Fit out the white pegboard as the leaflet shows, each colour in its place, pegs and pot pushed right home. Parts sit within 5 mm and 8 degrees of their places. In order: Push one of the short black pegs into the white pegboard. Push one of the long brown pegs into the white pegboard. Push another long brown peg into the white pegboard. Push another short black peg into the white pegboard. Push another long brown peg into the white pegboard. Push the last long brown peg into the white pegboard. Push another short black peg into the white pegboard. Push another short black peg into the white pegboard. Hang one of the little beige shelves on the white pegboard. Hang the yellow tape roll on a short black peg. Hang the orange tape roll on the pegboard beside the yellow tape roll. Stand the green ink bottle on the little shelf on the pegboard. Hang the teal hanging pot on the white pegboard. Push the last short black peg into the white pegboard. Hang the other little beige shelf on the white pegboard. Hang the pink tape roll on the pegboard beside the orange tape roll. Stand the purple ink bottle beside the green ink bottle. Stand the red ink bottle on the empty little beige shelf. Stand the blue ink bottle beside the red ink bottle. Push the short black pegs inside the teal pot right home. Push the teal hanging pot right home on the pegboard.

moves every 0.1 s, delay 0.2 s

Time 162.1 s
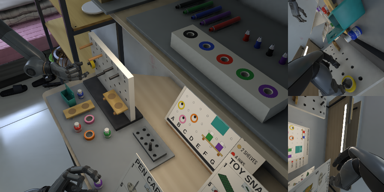C547 R462684337598500480513423562027t517525623i526569625m506568625r487540567e398643265 L431692479586498551449500586031t517487624i526423625m506456575r487460566e320626495

L521480461t500497500i499505500e519497496
L522480461500499500500t500496500i499506500e521500495
L522481461t500496500i499506500e523501494
L522480461t500496500i499506500e525500492
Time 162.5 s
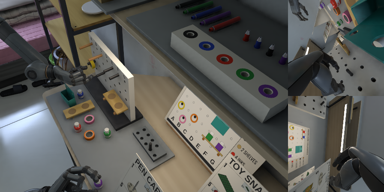C547 R462685337598500480513423562027t517525623i526569625m506568625r487540567e398643265 L439685464586499552448500586025t517484624i526428625m506456575r487460566e326625494

L522480462t500495500i499506500e525499491
L522480463t500495500i499506500e528497488
L522480464t500495500i499506500e529496486
L523481467t500495500i499506500e527496486
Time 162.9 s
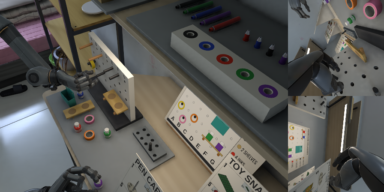C547 R462684337598500480513423562027t517525623i526569625m506568625r487540567e398643265 L450675445585499552448500585015t517478624i525436625m506456575r487460566e340625489

L522484472t500495500i499506500
L520488482t500495500i499507500
L516494493t500494500i499507500
L511496500500500500500t500494500i499506499
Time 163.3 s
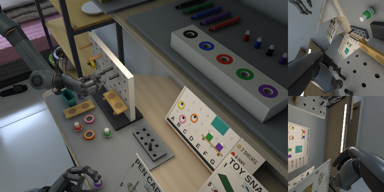C547 R462685336598500480513423562027t517525623i526569625m506568625r487540567e398643265 L459669434585499552447500585006t517472624i524443626m506456575r487460566e350624483

L507498504t500494500
L504500503t500494500
L503500502t500494500
L503500502t500494499
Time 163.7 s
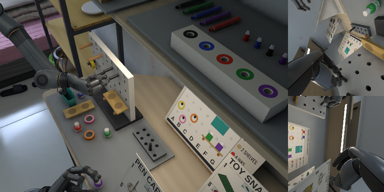C547 R462684337598500480513423562027t517525623i526569625m506568625r487540567e398643265 L463668434585499553447500585000t517465624i524450625m506456575r487460566e351624482

L503500502t500494499
L501500502i500503499
Lt501492497i499508497m500500498r500500498
Lt501491497i499509497m500500497r500500497
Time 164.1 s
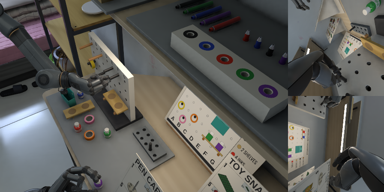C547 R461684337598500480513423562027t517525623i526569625m506568625r487540567e398643265 L464668434585499552448500585000t516461624i524449625m506456575r487460566e351624482

Lt501490496i499510496
Li499510496m500500497r500500497
Lt502488496i499511495m500500497r500500497
L500500501t503487496i499512495m500500497
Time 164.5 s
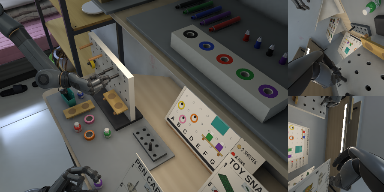C547 R462684337598500480513423562027t517525623i526569625m506568625r487540567e398643265 L464668434585499552448500585000t515460623i524452624m506456571r487460563e351624482

Lt503486495i499513494m500500497r500499497
L499500500i499514494m500500497
L494500496t504484494i499516492r500499499
L488501492499499501500t504485495i499513494e499497500
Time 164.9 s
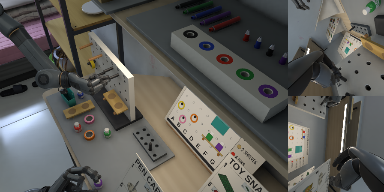C547 R462684337598500480513423562027t517525623i526569625m506568625r487540567e398643265 L464668435585499552448500585000t515459623i524452624m506456568r487459560e351624482

L487503490495498502500t503491498i499507497m500500501r500500501e501497498
L490503491492496504500t505482493i499515492e502499498
L493505491489494506500
L493507492487493507500t505481492i499518491m500500499r500500499
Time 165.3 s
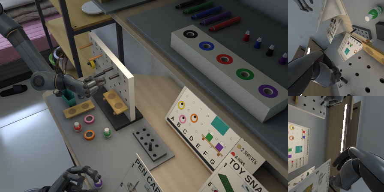C547 R462685337598500480513423562027t517525623i526569625m506568625r487540567e398643265 L459669432584503554446503584000t514459623i524452624m506456567r487459560e351623482

L493510492486493508500t505480492i498519491r500499499
L493510491486493509500t506480492i499520490
L493511491486492508500t506482493i499518491m500499499r500499499
L493512490485492508500t505504502i501494502m500500502r500501502e506503496
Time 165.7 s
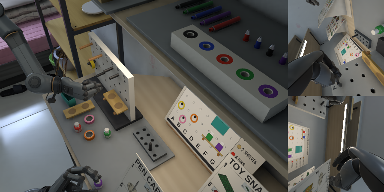C547 R462685337598500480513423562027t517525623i526569625m506568625r487540567e398643265 L456674428575527560435512575000t512454622i523456623m506456566r487458559e353625481

L493515490485492508500m500500505r500501504
L493515491486492508500m500501506r500502505
L493517491486493508500t507478490i498521488m500500502r500500501
L494517491485493508500t507475488i498524486m500500497r500499497
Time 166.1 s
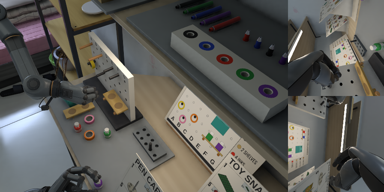C547 R462685337598500480513423562027t517525623i526569625m506568625r487540567e398643265 L452681424563549561425519563000t512456622i524452624m506456571r487459562e355628479

L495517491485492508500i498522487m500500497r500500497
L495517491486492508500t508480490m500500497r500500497e506506497
L495517491486493508500m500500497r500499497
L495517492486493508500t508482491r500499497
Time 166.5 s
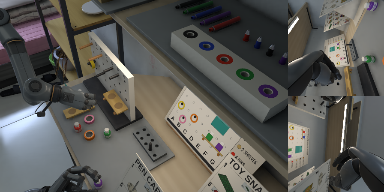C547 R462684337598500480513423562027t517525623i526569625m506568625r487540567e398643265 L450688420551566555417522551000t512449620i523461620m506455570r487459560e357631478

L494518492485493509500m500500497r500499498
L494519493485492508500m500500497r500499499
L496518494486492508500
L496519495486493508500m500500497
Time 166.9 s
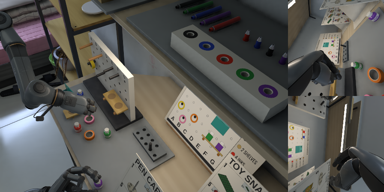C547 R462685337598500480513423562027t517525623i526569625m506568625r487540567e398643265 L446698416534584542408520535000t512449620i523461620m506454567r486458557e358637477

L496518495485493508500e499508500
L496517495485493508500
L497515496486493508500m500501498
L497515497486492508500
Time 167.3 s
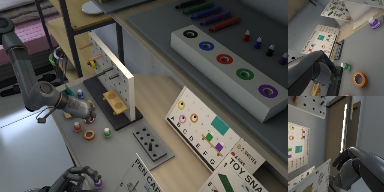C547 R462685337598500480513423562027t517525623i526569625m506568625r487540567e398643265 L444705413521594527404515523000t512449620i523461620m506454565r486457557e358640477

L497513497487493507500
L498512498488494507500
L499512499490495505500
L499510498494497503500
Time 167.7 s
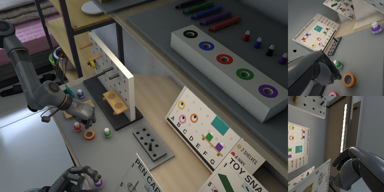C547 R462684337598500480513423562027t517525623i526569625m506568625r487540567e398643265 L442713411505600507400505508000t512449620i523461620m506454565r486457557e356645477

L499506499
L500502500499500500500
hold
L500500500500500500500
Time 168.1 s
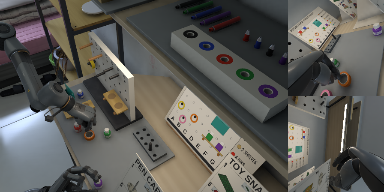C547 R462684337598500480513423562027t517525623i526569625m506568625r487540567e398643265 L442716410502600501400502505000t512449620i523461620m506454565r486457557e356647477

Lt508483492i499515491
Lt505496498i500502498m500501501r500501502
Lt499521504i502474506m500502505r500501505
Lt503536504i503463505m500502509r500503507
Lt500538504i504462505r500502507
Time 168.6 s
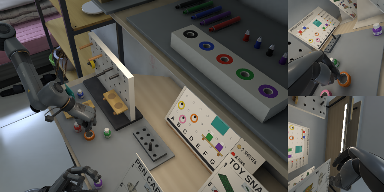C547 R462685337598500480513423562027t517525623i526569625m506568625r487540567e398643265 L442716410502600501400502505000t512451620i523458621m506455566r487458559e356647477

Lt505528501i503473500m500500505r500501505
Lm500500502r500500503
hold
Lm500500501
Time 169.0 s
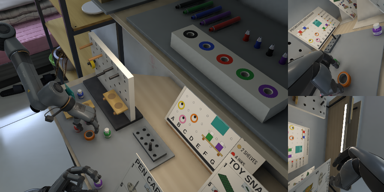C547 R462684337598500480513423562027t517525623i526569625m506568625r487540567e398643265 L442716410502600501400502505036t516489624i527418625m506456574r487460566e356647477

Lt500501500
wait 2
L499501500
L499508500
L498515500
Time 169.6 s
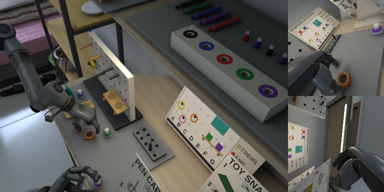C547 R462685337598500480513423562027t517525623i526569625m506568625r487540567e398643265 L442716410502600501400502505039t517491624i527416625m506456575r487460566e356647477

L498517500
L499515501e501506497
L500509500
hold
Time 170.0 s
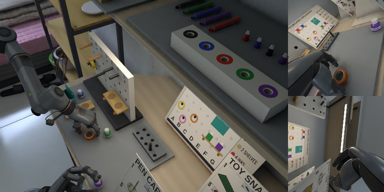C547 R462684337598500480513423562027t517525623i526569625m506568625r487540567e398643265 L441722410502600501400502505039t517491624i527416625m506456575r487460566e355650477

hold
hold
Lt500496500i499505500
hold
Lt500496500i499505500
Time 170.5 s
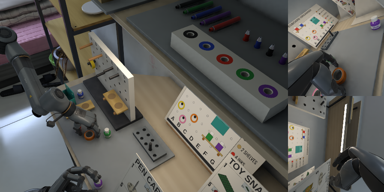C547 R462685337598500480513423562027t517525623i526569625m506568625r487540567e398643265 L442723410502600501400502505039t517491624i527416625m506456575r487460566e356651476

Li499505500
Lt500498500i500505500
Lt500497500i500505500
Lt500497500i500504500
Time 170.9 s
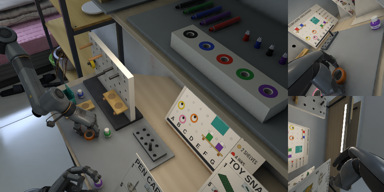C547 R462685337598500480513423562027t517525623i526569625m506568625r487540567e398643265 L442723410502600501400502505031t517487624i526423625m506456575r487460566e356651476

Lt500496500i500504500
Lt500496500i500504500
Lt500500499i500499500
Lt501495499i500504499m500500499
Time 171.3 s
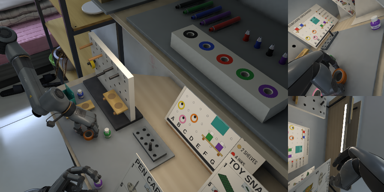C547 R462684337598500480513423562027t517525623i526569625m506568625r487540567e398643265 L442723410502600501400502505026t517484624i526427625m506456575r487460566e356651476

Lt501490499i499509498m500500497r500500497
Lt501487498i499513497
Lt501488499m500500497r500500497
L500496501501500500500t501487498i499513497m500500497r500500497
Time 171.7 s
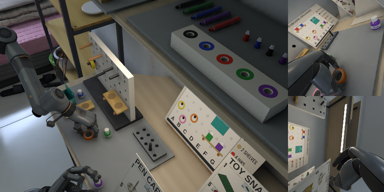C547 R462685337598500480513423562027t517525623i526569625m506568625r487540567e398643265 L442723410502600501400502505024t516482623i526428624m506456573r487460564e356651476

L500489501502501500500m500500497r500500497
L500485502505503499500t502487498m500500497r500500497
L501486504508506498500t503487498m500500497r500500497
L503489506512508497500
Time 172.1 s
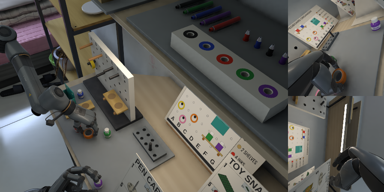C547 R462684337598500480513423562027t517525623i526569625m506568625r487540567e398643265 L442719411503600505400503508023t515482623i526429624m506456569r487460561e356648476

L504491507514510496500m500500497r500499497
L503492508515511496500
L502492511515510496500m500500497
L502491512515510496500m500499498r500499499
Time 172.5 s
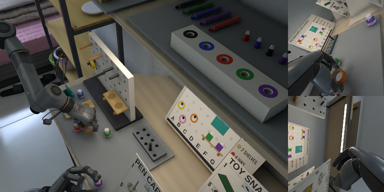C547 R462685337598500480513423562027t517525623i526569625m506568625r487540567e398643265 L443715415511597523403505523023t516482623i526428624m506456566r487459558e358644476

L502491514515510496500e500485502
L502491515515511496500e500485502
L502492515515511496500e498487503
L501492516515510496500
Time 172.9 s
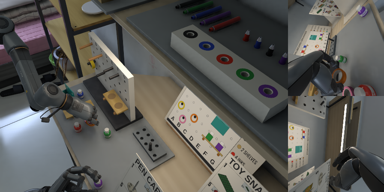C547 R462684337598500480513423562027t517525623i526569625m506568625r487540567e398643265 L445711421522588542408505539024t516482623i526428624m506455564r487458557e358638477

L500491517515510496500
L498492519515510497500
L498492521515511496500
L497492521515511496500t504487498r500499500
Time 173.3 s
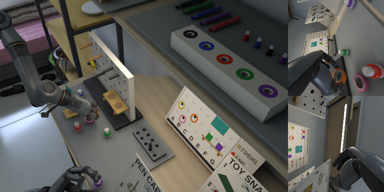C547 R462685337598500480513423562027t517525623i526569625m506568625r487540567e398643265 L445707429535575556415499553024t516482623i526428624m506455564r487458557e355633479

L496492520515510496500
L496492520515510496500
L495493521515511496500
L495493521515511496500e486490508
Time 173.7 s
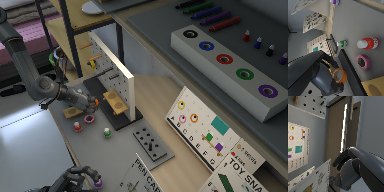C547 R462685337598500480513423562027t517525623i526569625m506568625r487540567e398643265 L445702439549558565425491565024t517482623i526428624m506455564r486457557e350630483

L494493522515510496500
L494493521515510496500
L495494520515510496500
L495494519515510496500
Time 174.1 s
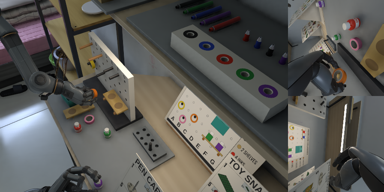C547 R462684337598500480513423562027t517525623i526569625m506568625r487540567e398643265 L443698448563539567435479573024t517482623i526428624m506455564r486457557e343626487

L494495519515511497500
L494495519515511496500
L495496519515510496500
L497497517514510496500e488496504
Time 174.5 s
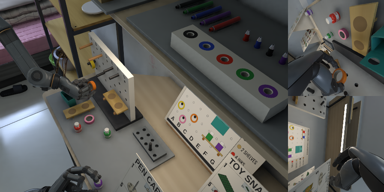C547 R462684337598500480513423562027t517525623i526569625m506568625r487540567e398643265 L441696455574522563445467577024t517482623i526428624m506455564r486457557e338625490

L499497515514510496500
L501498512512508497500
L502500510508505498500
L503499507504503499500
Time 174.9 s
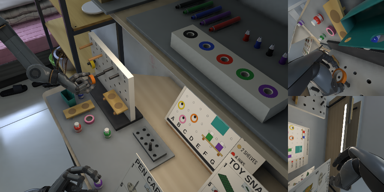C547 R462684337598500480513423562027t517525623i526569625m506568625r487540567e398643265 L441694462585503553454453575024t517482623i526428624m506455564r486457557e331624492

Lt501487498
hold
L500499500500500500500
hold
